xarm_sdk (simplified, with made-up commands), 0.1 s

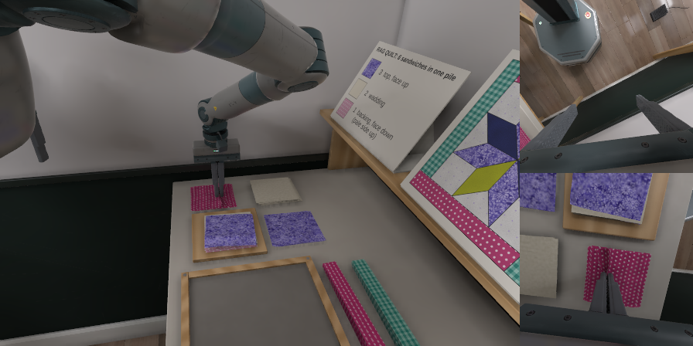R 617 -188 16, -1 0 -100, -31 95 0, 2. L 443 277 193, 0 0 -100, 0 100 0, 128. Base. Camera -222 -438 598, 85 13 -51, 15 -99 1
right.set_servo_cartesian([617.4, -188.4, 16.3, -180.0, -0.3, -161.8])
right.set_gripper_position(14)
left.set_servo_cartesian([442.8, 277.0, 193.3, -180.0, -0.1, -180.0])
left.set_gripper_position(850)
base.move(0.0, 0.0, 0.0)

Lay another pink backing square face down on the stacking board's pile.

right.set_servo_cartesian([617.3, -187.5, 20.8, -180.0, -0.3, -161.8])
right.set_gripper_position(0)
left.set_servo_cartesian([442.8, 276.9, 193.3, -180.0, 0.0, -180.0])
